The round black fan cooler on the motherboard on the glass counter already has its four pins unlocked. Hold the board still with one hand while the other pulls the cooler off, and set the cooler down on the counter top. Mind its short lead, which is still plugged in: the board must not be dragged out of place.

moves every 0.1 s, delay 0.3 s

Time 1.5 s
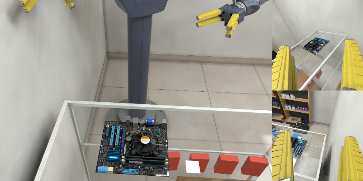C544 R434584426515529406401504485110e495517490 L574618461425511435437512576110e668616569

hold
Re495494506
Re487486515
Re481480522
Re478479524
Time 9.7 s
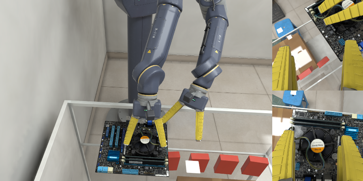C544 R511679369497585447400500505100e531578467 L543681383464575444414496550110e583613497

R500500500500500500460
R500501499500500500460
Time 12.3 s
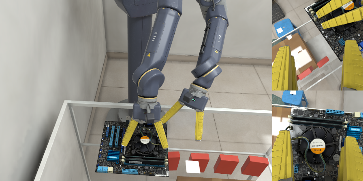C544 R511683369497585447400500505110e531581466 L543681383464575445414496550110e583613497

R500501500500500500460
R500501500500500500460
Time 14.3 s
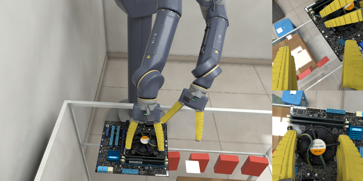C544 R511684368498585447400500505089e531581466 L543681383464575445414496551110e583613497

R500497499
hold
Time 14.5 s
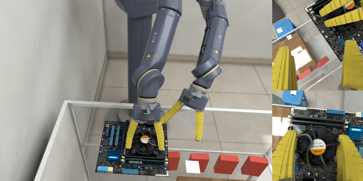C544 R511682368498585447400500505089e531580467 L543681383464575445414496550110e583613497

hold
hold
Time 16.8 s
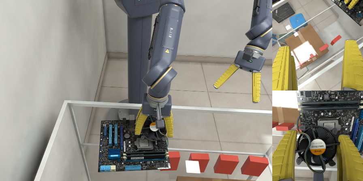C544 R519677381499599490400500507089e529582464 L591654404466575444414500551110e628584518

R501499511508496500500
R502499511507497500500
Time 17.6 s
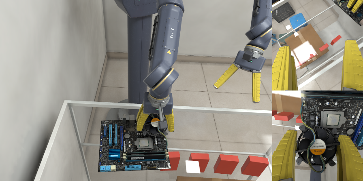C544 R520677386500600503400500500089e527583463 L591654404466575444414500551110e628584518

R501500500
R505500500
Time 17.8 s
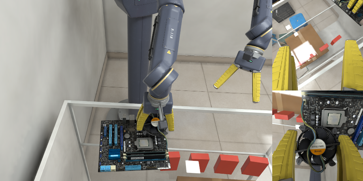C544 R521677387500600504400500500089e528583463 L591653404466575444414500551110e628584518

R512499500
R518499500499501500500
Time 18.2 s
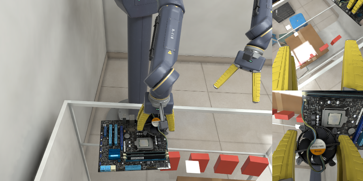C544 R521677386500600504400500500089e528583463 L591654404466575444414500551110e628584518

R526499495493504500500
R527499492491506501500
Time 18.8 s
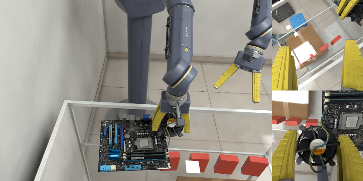C544 R537677384499600493400500509089e537588470 L591653404466575444414500551110e628584518

R512504479484508504500e512516510
R509505482484508504500e508507507
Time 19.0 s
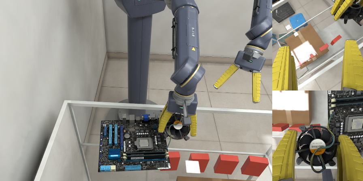C544 R542677381497599483401500516089e540592473 L591653404466575444414500551110e628584518

R505506485485507504500e504501505
R503506488486505504500e503499503
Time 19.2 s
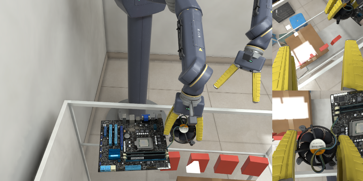C544 R546678376493596473403500523089e543596475 L591654404466575444414500551110e628584518

R502507492489503504500e502499502
R501507495492502503500e501501501
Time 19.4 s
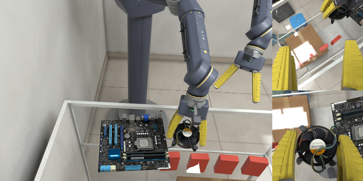C544 R547679373489592463404500528089e543596475 L591654404466575444414500551110e628584518

R501506497495501502500e501502501
R500506499
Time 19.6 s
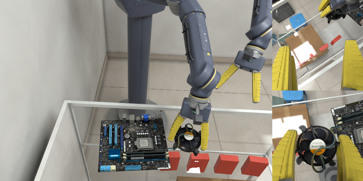C544 R548681371485588455405500531089e544596476 L591654404466575444414500551110e628584518

R500505500
hold
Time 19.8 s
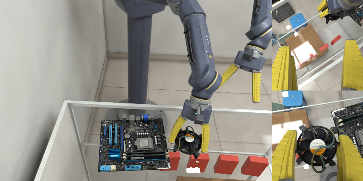C544 R548682370483586451406500533089e544597476 L591654404466575444414500551110e628584518

hold
R500503500500500500517
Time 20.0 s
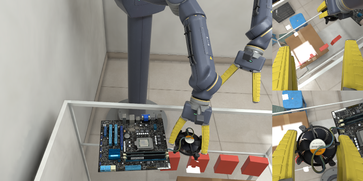C544 R548683369482585450406500533089e544597476 L591654404466575444414500551110e628584518

hold
hold
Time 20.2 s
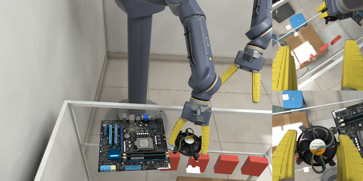C544 R548684369483585450406500533089e544597476 L591653404466575444414500551110e628584518

hold
hold
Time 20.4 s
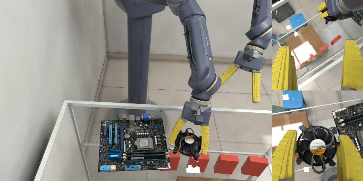C544 R548684369483585450406501533089e544598476 L591653404466575444414500551110e628584518

hold
R500494500
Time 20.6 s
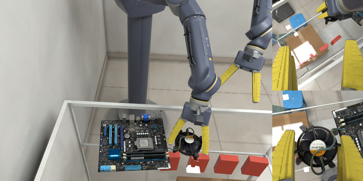C544 R548685369483585450406500533108e544598476 L591654404466575444414500551110e628584518

R500483500
R500470500e499476502 L500500500500500500460
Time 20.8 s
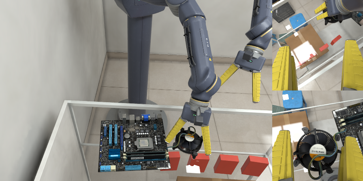C544 R548685369483585450406500533110e544598476 L591653404466575444414500551110e628584518

R499461500e498469503 L500500500500500500460
R493455498500499500500e495465502 L494501500500500500460
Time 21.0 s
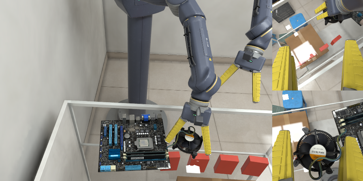C544 R548684369483585450406500533110e544597476 L591654404466575444414500551110e628584518

R485454496501497500500 L484502500500501500500
R473457492501495500500 L472504499500501500460
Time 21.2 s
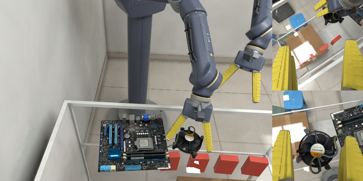C544 R549678369483585450405500533110e544593477 L591654404466575444414500551110e628584518

R463464489500495500500 L460507498500502500460
R457471487500495500500 L453509498500502500460
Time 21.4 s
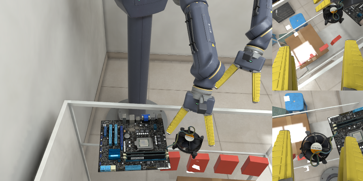C544 R547666369484585449405500531110e542581478 L589654404466575444414500552103e627584517

R453476486500494500500 L451510499500502500460
R454480486501494500500e469474485 L452509499499502500460
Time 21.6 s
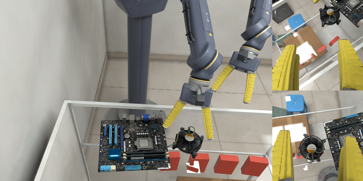C544 R540657367486585449404500528110e538573476 L582655403465575444415500552078e623583515

R458484488501495500500e475483488 L451510499499502500460
R467489490500496500500e483491491 L452511498500502500461
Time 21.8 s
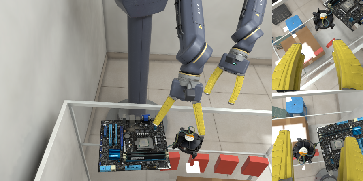C544 R533652365487585448403500525110e535569475 L574657403465575445416500554064e620583513

R474492493499497500500e489495494 L452512499500503501500
R485496496e494499497 L453513499
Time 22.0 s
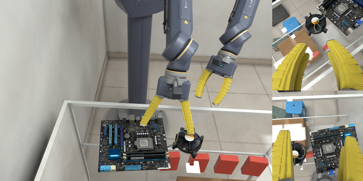C544 R523648361489585448402500520110e528563471 L564658403464575445416500555039e615582510

R494499498e498501498 L454516499499502500500
R499500499500500500500 L457515498499502500500
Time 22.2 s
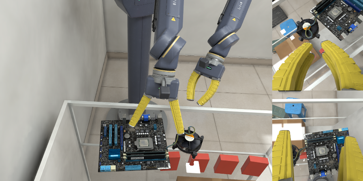C544 R515645359491585448401500517110e523561468 L551661402463575446418500557005e604582505

R500500500 L464514499500502500500
L473512499
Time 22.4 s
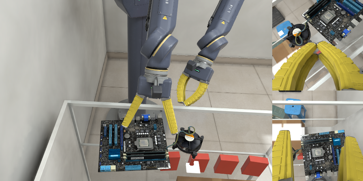C544 R512644358492585448401500516110e523561468 L541665401461575446418500558000e596582502

L479510500
L488506500
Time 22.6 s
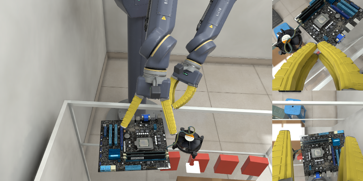C544 R512644358492585448401500516110e523561468 L532668401460574446419500559000e590584500

L495502500499501500500
hold
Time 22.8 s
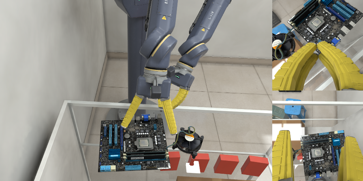C544 R512644358492585448401500516110e523561468 L528670401460575447420500560000e587585499

hold
hold
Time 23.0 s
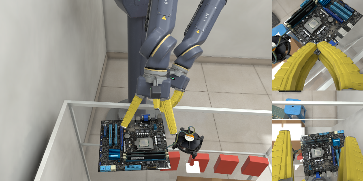C544 R512644358492585448401500516110e523561468 L525671400460575447420500560000e584586499

L499510499
L498519498
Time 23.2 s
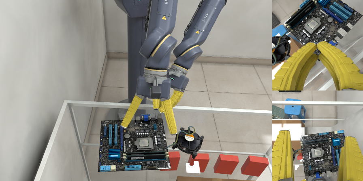C544 R512644358492585448401500516110e523561468 L525671400460574446420501560000e584586499

L497521497
L499516497
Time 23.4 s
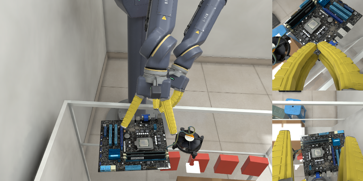C544 R512644358492585448401500516110e523561468 L525671400460574446420501560000e584587498

L499512499
L499508499
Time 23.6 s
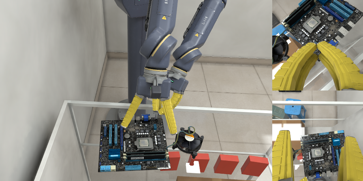C544 R512644358492585448401500516110e523561468 L524676400460574447420500561000e583591498

L500507498
L501507497
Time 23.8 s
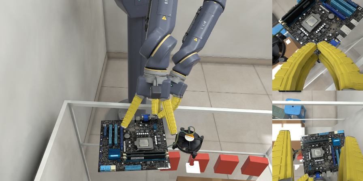C544 R512644358492585448401500516110e523561468 L524679399460574446420500560000e583593497

L503507494500500500500
L504507491
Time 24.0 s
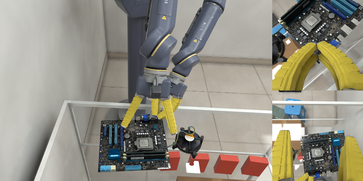C544 R512644358492585448401500516110e523561468 L524679399460574446420500560000e583593497

L504507490
L504507491
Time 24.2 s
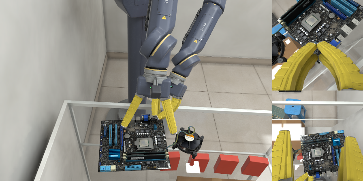C544 R512644358492585448401500516110e523561468 L524679399459574447420500560000e583595497

L505506490
L505506490
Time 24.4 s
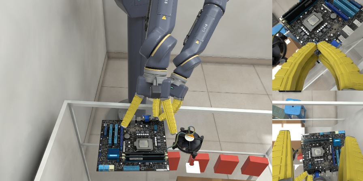C544 R512644358492585448401500516110e523561468 L525679397459574447420499560000e584598497

L504507493
L502507495
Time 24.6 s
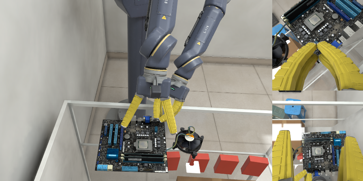C544 R512644358492585448401500516110e523561468 L526679396459574447420499561000e584599497

hold
hold
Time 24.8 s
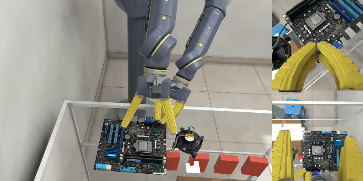C544 R512644358492585448401500516110e523561468 L527679393459574447420499560000e584601497

hold
R497508503501499500500e502502500
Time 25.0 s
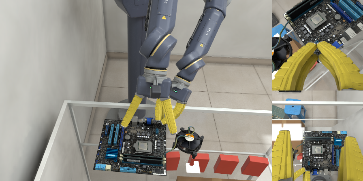C544 R512644358492585448401500516110e523561468 L527679393459574447420499560000e583602497

R493516508501498500500e503504501 L500507499
R488526513501498500500e503504500
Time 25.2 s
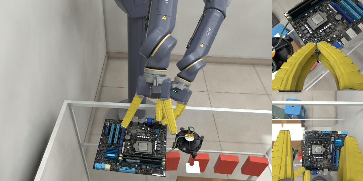C544 R512644358492585448401500516110e523561468 L527679393459574447420499560000e583602497

R485532515501497500500e500505498
R484537516502497500500e498507495
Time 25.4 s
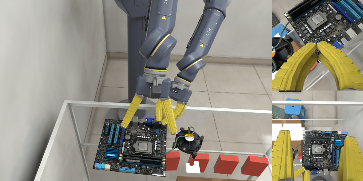C544 R511646359492585448401500515110e523561468 L527679393459574447420499560000e583602497

R484538515501497500500e496508493
R486539514501497500500e495510492
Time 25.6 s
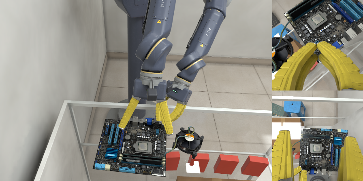C544 R509652362493585448401500513110e524562468 L527679393459574447420499560000e583602497

R487539513502497500500e496514491
R490535510e501519493
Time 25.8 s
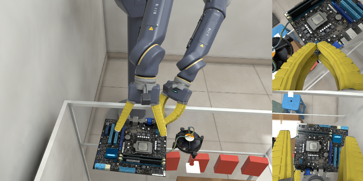C544 R505660365495586449401500511110e523564466 L527679393459574447420499560000e583602497

R493533507e507524495
R497528504e511526498
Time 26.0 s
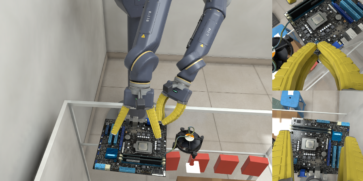C544 R503666368495586449400500509110e522565465 L527679393459574447420499560000e583602497

R497523502e511525499
R499517501e509520500
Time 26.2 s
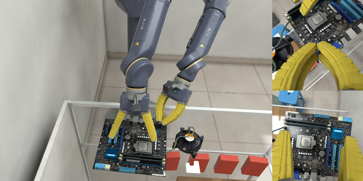C544 R500674370496587450400500507110e522569464 L527679393459574447420499560000e583602497

R500512499e507516501
R501507498e506512501
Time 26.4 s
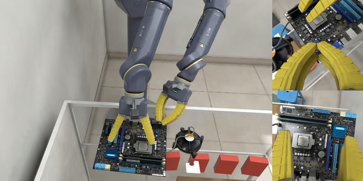C544 R499680371496587451400500507110e524574463 L527679393459574447420499560000e583602497

R501503497e506509502
R502503495e502507500
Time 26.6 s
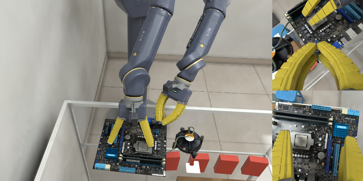C544 R499684371496587451400500507110e526579463 L527679393459574447420499560000e583602497

R503502493e499505498
R503502494500499499500e498503498
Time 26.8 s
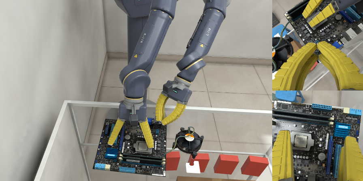C544 R499685371496587451400500508110e528581464 L527679393459574447420499560000e583602497

R503502494
hold
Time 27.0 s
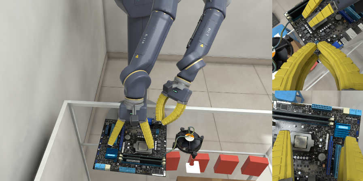C544 R499685370495587451400499508110e529583464 L527679393459574447420499560000e583602497

L500507500
hold
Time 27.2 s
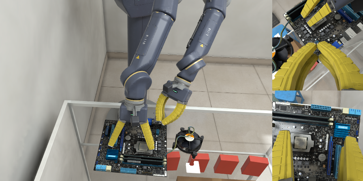C544 R500685369496587451400499507110e529584464 L527679393459574447420499560000e583602497

hold
R500493499 L501497500
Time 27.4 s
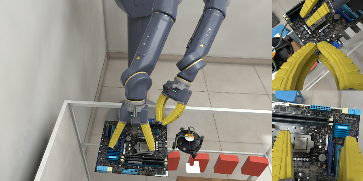C544 R500685369496587451400499507110e529584464 L527679392459574447420499560000e583602497

R500482500 L503485501
R498468504 L510469504
